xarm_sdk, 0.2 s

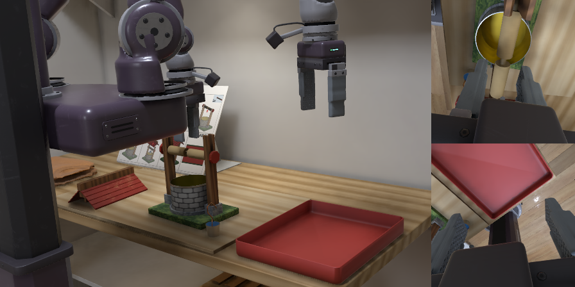R 312 -372 294, 0 0 -100, -49 -87 0, 94. L 312 -6 209, 0 0 -100, 100 -6 0, 36. Base. Camera -570 -891 460, 72 65 -22, 66 -75 -7
right.set_servo_cartesian([312.3, -371.8, 294.0, 179.8, 0.1, -29.3])
right.set_gripper_position(850)
left.set_servo_cartesian([311.9, -5.7, 208.5, 179.8, 0.1, 86.7])
left.set_gripper_position(330)
base.move(0.0, 0.0, 0.0)

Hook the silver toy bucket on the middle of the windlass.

right.set_servo_cartesian([314.5, -370.4, 293.8, 179.7, 0.2, -29.3])
left.set_servo_cartesian([314.0, -4.4, 207.8, 179.9, 0.2, 86.7])
base.move(-15.9, -5.1, 0.0)
